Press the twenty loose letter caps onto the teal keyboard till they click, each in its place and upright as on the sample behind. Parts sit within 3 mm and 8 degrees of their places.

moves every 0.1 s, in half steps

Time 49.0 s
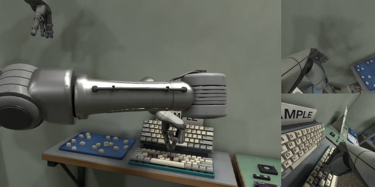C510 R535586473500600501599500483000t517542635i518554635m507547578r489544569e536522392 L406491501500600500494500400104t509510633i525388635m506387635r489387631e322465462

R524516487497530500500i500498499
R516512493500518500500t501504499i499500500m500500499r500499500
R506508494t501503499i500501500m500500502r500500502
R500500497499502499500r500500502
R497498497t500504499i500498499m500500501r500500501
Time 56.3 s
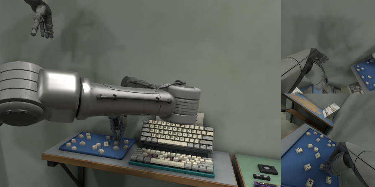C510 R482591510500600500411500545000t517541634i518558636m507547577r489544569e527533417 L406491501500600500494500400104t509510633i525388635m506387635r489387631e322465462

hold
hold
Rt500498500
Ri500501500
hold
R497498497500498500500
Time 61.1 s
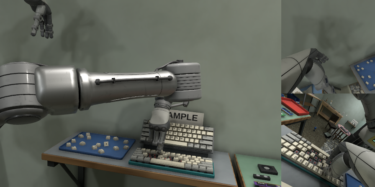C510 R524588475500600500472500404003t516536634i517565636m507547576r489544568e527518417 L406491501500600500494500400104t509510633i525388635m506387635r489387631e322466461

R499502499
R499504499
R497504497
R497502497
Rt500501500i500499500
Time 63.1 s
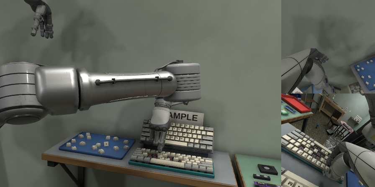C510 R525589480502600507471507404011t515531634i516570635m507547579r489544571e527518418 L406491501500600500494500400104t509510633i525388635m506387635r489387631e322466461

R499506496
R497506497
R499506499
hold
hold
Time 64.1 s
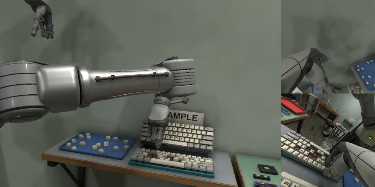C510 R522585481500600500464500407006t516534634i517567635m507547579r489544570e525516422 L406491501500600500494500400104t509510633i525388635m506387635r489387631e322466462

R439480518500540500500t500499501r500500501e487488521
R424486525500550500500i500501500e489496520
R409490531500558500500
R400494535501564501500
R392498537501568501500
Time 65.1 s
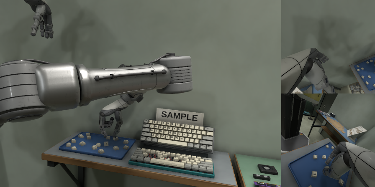C510 R472586499501600499400501491008t516533635i517568635m506547581r489544572e523514425 L406491501500600500494500400104t509510633i525388635m506387635r489387631e322465462

R429518523503546503500e496500507
R448520516503532503500e496504507
R465522510504522501500
R482514504
hold
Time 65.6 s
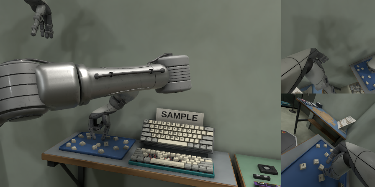C510 R463591503500600499401500513008t516533635i517568635m506547581r489544572e522515427 L406491501500600500494500400104t509510633i525388635m506387635r489387631e322465462

hold
hold
Re500518503
R497500497e504540499
R497500497e507560496
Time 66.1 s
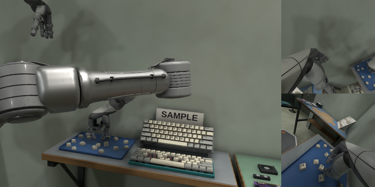C510 R462591503500600500401500513008t516533635i517568635m506547581r489544572e523518426 L406491501500600500494500400104t509510633i525388635m506387635r489387631e322466461

Re506572494 Le503502503
Re501574496
Re497576497
Re493584496
Re486586500
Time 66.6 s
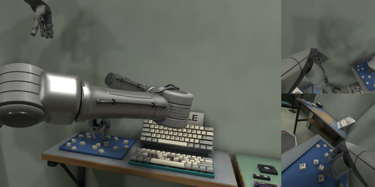C510 R463591502500600500401500513008t516533635i517568635m506547581r489544572e524537423 L406491501500600500494500400104t509510633i525388635m506387635r489387631e322466461

Re480586503
Re473586507
Re466590508
Re458590511
Re460570511
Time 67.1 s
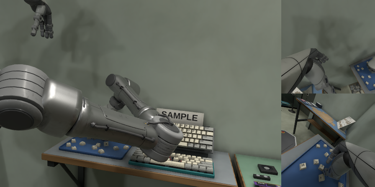C510 R463591502499600500401499513008t516533635i517568635m506547581r489544572e517560423 L406491501500600500494500400104t509510633i525388635m506387635r489387631e322466461

hold
hold
hold
R497500494t501504500i500499501
R497504489t501506500i500496501
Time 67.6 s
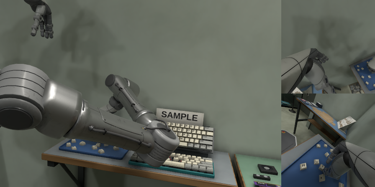C510 R463591502500600500401500513006t516535635i517568636m506547581r489544572e515564423 L406491501500600500494500400104t509510633i525388635m506387635r489387631e322466462

R496504490t501506500i500495500
R497502494t501505500i501493500
Rt501505500i501493500
Rt501505500i501493500
R499504499t501505500i501494499
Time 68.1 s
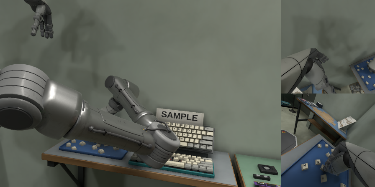C510 R462592501500600500401500513000t517543635i518558636m506547581r489544572e515565422 L406491501500600500494500400104t509510633i525388635m506387635r489387631e322466462

R496512499t500503499i500495498m500500498r500500499
R492510500t500504498i500494498m501500497r500500497
R489500500i501495499
R490494499m500500498r500500498
R494486500r500500499
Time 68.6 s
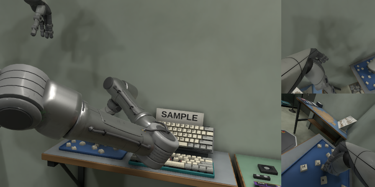C510 R461593501500600500401500513000t517543634i518556636m507547577r489544568e514566423 L406491501500600500494500400104t509510633i525388635m506387635r489387631e322466462

R499482504t500501500i500500499
R500482508t499494500i499508500m500500502r500500502
R500488506t498489500i497515501m500500503r500500503
Ri498511500m500500503
hold
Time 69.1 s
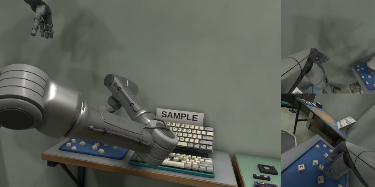C510 R461591503500600500401500513008t516533634i516568636m507547580r489544571e514564424 L406491501500600500494500400104t509510633i525388635m506387635r489387631e322466462

hold
Rt500499500
Ri500501500
hold
R499506493
R499514487500498500500
R499520487
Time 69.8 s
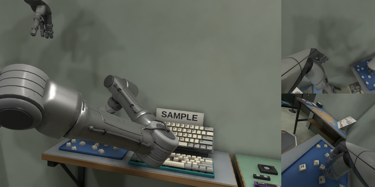C510 R461592502500600500401500512010t515532634i517569635m507547580r489544571e514565423 L406491501500600500494500400104t509510633i525388635m506387635r489387631e322466462

R500518492
R499514496
R497510497
hold
hold
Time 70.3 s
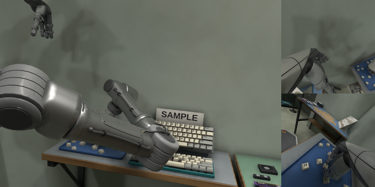C510 R461596501500600500401500512010t515532634i517568635m507547580r489544571e514567422 L406491501500600500494500400104t509510633i525388635m506387635r489387631e322466462

Rt500502500i500499500
Rt501505500i500496500
Rt500504499i500497499m500500499r500500499
Rt500503499i500497499m500500497r500500498
Rt500503499r500500497
Rm500500497
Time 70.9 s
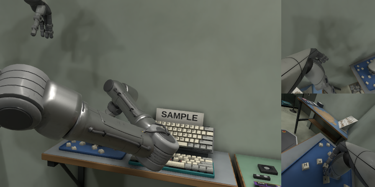C510 R461596501500600500401500512004t516536634i517565635m507548578r489544569e514567422 L406491501500600500494500400104t509510633i525388635m506387635r489387631e322466462

R499496499
R499490499t500502500i500498500
R499484499
R499476499r500500499
R497472497
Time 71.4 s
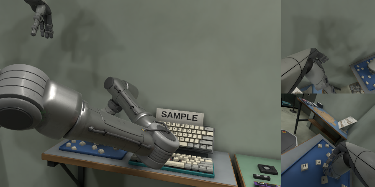C510 R462593501500600500401500512004t516536634i517565635m507548576r489544567e515565422 L406491501500600500494500400104t509510633i525388635m506387635r489387631e322466462

R497480497
hold
R499496499
hold
R500494497
R510484493500508500500
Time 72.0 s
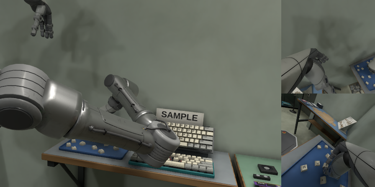C510 R462591501500600500401500512004t516536634i517565635m507548576r489544567e515564423 L406491501500600500494500400104t509510633i525388635m506387635r489387631e322466462

R524474487500518500500
R547472479500534500500
R566476470500548500500
R586478465500560500500
R600482459500570500500e545488395
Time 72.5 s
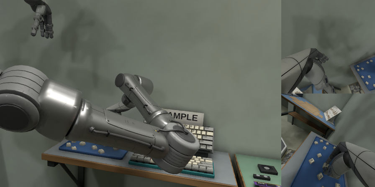C510 R479584494500600500414500551004t516536634i517565635m507548576r489544567e525560407 L406491501500600500494500400104t509510633i525388635m506387635r489387631e322466462

R612486453500578500500e541488385
R617490451500584500500e534486381
R620494451499586499500e524488388
R620498451499586499500e513494402
R615502453500582497500e503506418
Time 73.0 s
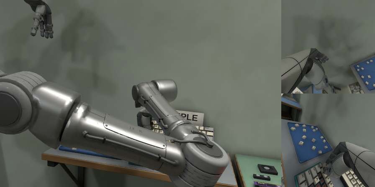C510 R511583482499600500475500597004t516536634i517565635m507548576r489544567e533557377 L406491501500600500494500400104t509510633i525388635m506387635r489387631e322466462

R609506456500576497500
R593512461500566497500
R578516468499558499500
R555520476497542497500
R535522484497526497500
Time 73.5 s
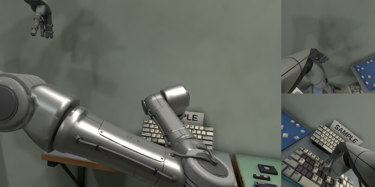C510 R532587474499600500525500597004t516536634i517565635m507548576r489544567e532561364 L406491501500600500494500400104t509510633i525388635m506387635r489387631e322466462

R514516492500512497500
hold
hold
hold
R500500497
R500504497
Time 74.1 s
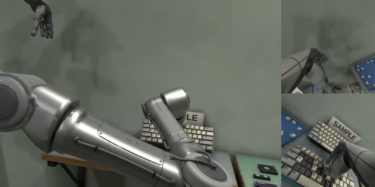C510 R533588473500600500528500596004t516536634i517565635m507548576r489544567e531563363 L406491501500600500494500400104t509510633i525388635m506387635r489387631e322466462

R500504497
R499502499
R497500497t500501500i500499500
Rt500499500i500501500
hold
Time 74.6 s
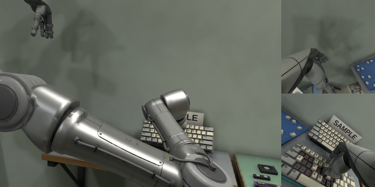C510 R533590473500600500528500596004t516536634i517565635m507548576r489544567e531563363 L406491501500600500494500400104t509510633i525388635m506387635r489387631e322466462

R499498499t500499500i500501500
Rt500499500i500502500
Rt500498500
Ri500503500
R497496497i499502500
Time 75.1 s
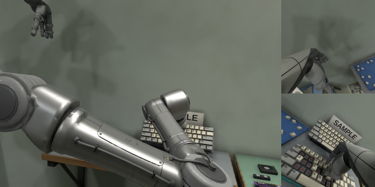C510 R533590473500600500528500596008t516533634i517567635m507548576r489544567e531563363 L406491501500600500494500400104t509510633i525388635m506387635r489387631e322466462

R497490497497500500500t500499500
R496486493493500501500t500499500m500500501r500500501
R494488483490500504500m500500502r500500503
R492492475489500503500t500499500i500501500m500500502r500500503
R493496479493500501500m500500502r500500503
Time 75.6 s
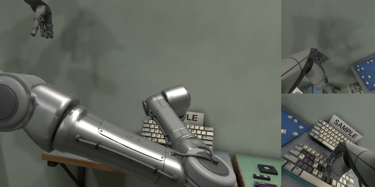C510 R533588470498600494528506596009t516532634i516569635m507547578r489544570e532560363 L406491501500600500494500400104t509510633i525388635m506387635r489387631e322466462

R496500490m500500502
R497504497
R497504500
R499504499
R499506499
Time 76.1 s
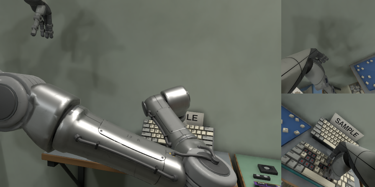C510 R532589469498600493528508596010t515532634i517569635m507547580r489544571e532560363 L406491501500600500494500400104t509510633i525388635m506387635r489387631e322466462

hold
Ri499501501
Ri499502501
hold
R497502497
R497494494507500499500i499503501
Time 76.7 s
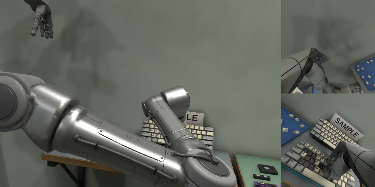C510 R532589469498600494528507596010t515532634i516568635m507547580r489544571e532560363 L406491501500600500494500400104t509510633i525388635m506387635r489387631e322466462

R494484494513500496500
R486474500511500497500i500501500
R475470508i500499499
R458474520501502499500
R442480530
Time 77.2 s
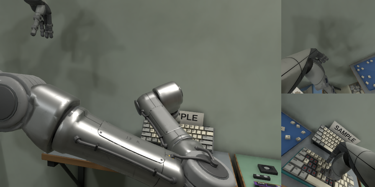C510 R526584472500600500529500596010t515532634i516569635m507548580r489544571e531561363 L406491501500600500494500400104t509510633i525388635m506387635r489387631e322466462

R425484538500506500500
R411488544500512500500
R401494548500520500500
R395498551500528500500
R394502552500542503500
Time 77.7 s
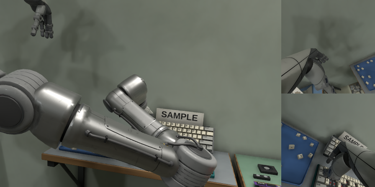C510 R501582485501600500546500589010t515532634i516569635m507548580r489544571e530563385 L406491501500600500494500400104t509510633i525388635m506387635r489387631e322466462

R395506554501552501500e448534646
R398510551500560500500e445508648
R402512547500562500500e457458641
R414514541500560500500e477400624
R431518532500554500500e482374609
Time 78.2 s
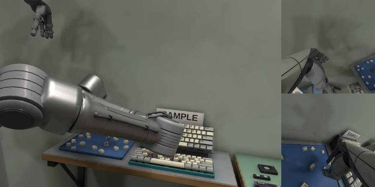C510 R477586498501600500586499552010t515532634i516569635m507548580r489544571e519557422 L406491502500600500494500400104t509510633i525388635m506387635r489387631e322466462

R456520521500542500500e480406576
R473522510499526501500e479454547
R486514503500512503500e487484521
R494504500500504503500
hold
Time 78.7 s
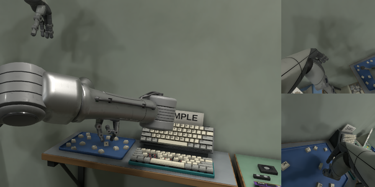C510 R472590500500600500593500536010t515532634i516569635m507548580r489544571e515544434 L406491501500600500494500400104t509510633i525388635m506387635r489387631e323465462

hold
hold
hold
R496498499
hold
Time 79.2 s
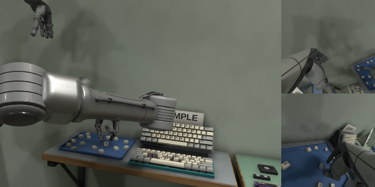C510 R471590501500600500593500536010t515532634i516569635m507548580r489544571e515544434 L406491501500600500494500400104t509510633i525388635m506387635r489387631e322465462

hold
hold
R496498501490500496500t500498500i500503500e490480518
R493500504480500491500e480454537
R493500510466498486500e462430558
R493502513453498482500e442412575
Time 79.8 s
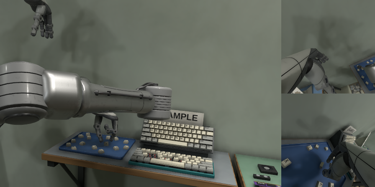C510 R471591501506599486593500537013t515530634i516571635m507548580r489544571e511536441 L406491501500600500494500400104t509510633i525388635m506387635r489387631e322465462

R493502516445500479500e419410583 Le504506501
R493502516441500477500e399424583 Le501502504
R491502514443500477500e387436579
R492506511449500477500e388464566
R493502510462498484500e408484549
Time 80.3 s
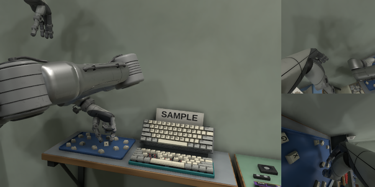C510 R470592503524576439593500536013t515530634i516572635m507548580r489544571e486517461 L406491501500600500494500400104t509510633i525388635m506387635r489387631e323466461

R494502506476498490500e434494532
R497510500489498494500e455496520
R500514497e476500510
R500516497e483506508
R499516499500500500500t501502500e486508506
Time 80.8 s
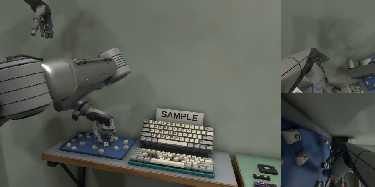C510 R470595504528567431593500537013t515530634i516572635m507548580r489544571e476515465 L406490501500600500494500400104t509510633i525388635m506387635r489387631e323466462

Rt501505500i500497500e486506506
R497502497t501505500
Rt501504500i500497500
Rt501504500i500496500
hold
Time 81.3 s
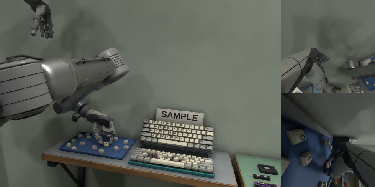C510 R470596504528567431593500537006t516536634i517568635m507547580r489544571e475515466 L406491501500600500494500400104t509510633i525388635m506387635r489387631e323466461

Rt500500499i499500500
R499490499t500502499i500498499m500500499r500500499
R499482499m500500498r500500498e489484503
R500478497t500503500m500499497r500500497e487474501
R497478497e487478501
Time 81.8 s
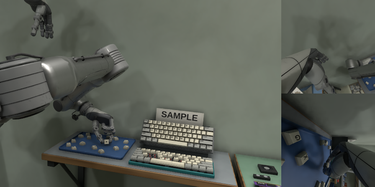C510 R470594504528567431593500537005t516536634i517568635m507547578r489544569e474511466 L406491501500600500494500400104t509510633i525388635m506387635r489387631e323465462

Rm500500498
R499494499r500500499
hold
hold
hold
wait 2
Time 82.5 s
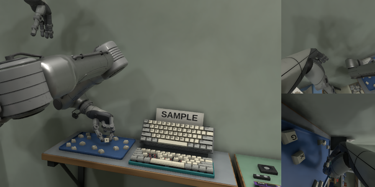C510 R470592504527567431593500537005t516536634i516568635m507547576r489544568e474510465 L406491501500600500494500400104t509510633i525388635m506387635r489387631e323466462

R500498497
hold
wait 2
R499496496504500501500e497494500
R499494496513500504500e504480496
R500492494521500507500e514466489
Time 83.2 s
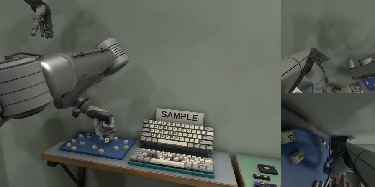C510 R470592504526571435593500537005t516536634i516568635m507547576r489544568e475507465 L406491501500600500494500400104t509510633i525388635m506387635r489387631e323466462

R501492493530500513500e531462480
R503492492538500516500e551464469
R504492490547500518500e565470460
R504492487552500521500e583482448
R506494486557500523500
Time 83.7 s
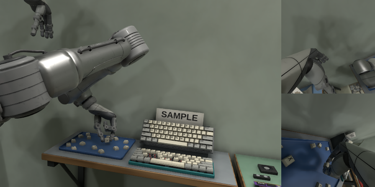C510 R471592503513594469593499538005t516536634i516568635m507547576r489544568e490497455 L406491501500600500494500400104t509510633i525388635m506387635r489387631e323466462

R506496486559502526500
R506498486562502526500
R504500484564500527500
R504502484564500527500
R503502486562500526500
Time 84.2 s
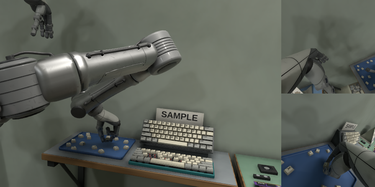C510 R471592502490596525593500537005t516536634i516568635m507547576r489544568e513501436 L406491501500600500494500400104t509510633i525388635m506387635r489387631e322466462

R503504486558500524500e568578429
R503504489551500520500e559590435
R503506492544500518500e547596439
R501506493540500517500e540610438
R503506494537500514500e533620434
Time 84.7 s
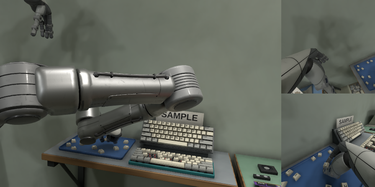C510 R471592502475576560593501537005t516536634i516568635m507547576r489544568e527523419 L406491501500600500494500400104t509510633i525388635m506387635r489387631e322466462

R506504494533500510500e523606438
R506504494524500507500e511582452
R503506497516502504500e506552472
R500514497e500540486
R500516500e497534492
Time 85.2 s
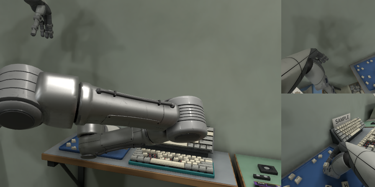C510 R472594501472565571593500537005t516536634i516568635m507547576r489544568e530541408 L406491501500600500494500400104t509510633i525388635m506387635r489387631e322466462

R500518500t499503499e499532490
R499514499t499501500i500499500
Ri500499500
R499510499t500499500i500501500
R499510499500500503500
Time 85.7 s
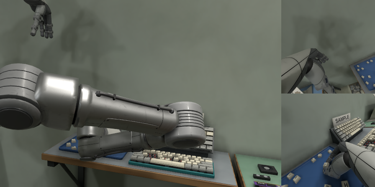C510 R472595502473565571593499537006t516535635i517569635m507547576r489543567e530545407 L406491501500600500494500400104t509510633i525388635m506387635r489387631e322466462

Rt500499500i500502500
Rt500498500
Rt500498500i500502500
Rt500498500i500501500
Ri500499500
hold
R499506499
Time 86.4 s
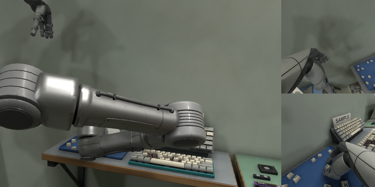C510 R472595502472565570593499537009t516533634i517570635m507547576r489543567e530545407 L406491501500600500494500400104t509510633i525388635m506387635r489387631e323466462

R499500499r501501501e500512494
R499492499e500514492
R497486497e500512492
R497484497497500500500t500501500i500498500e499510496
R497486497489500494500t500499500i500499500m500500502r500499501e496506507
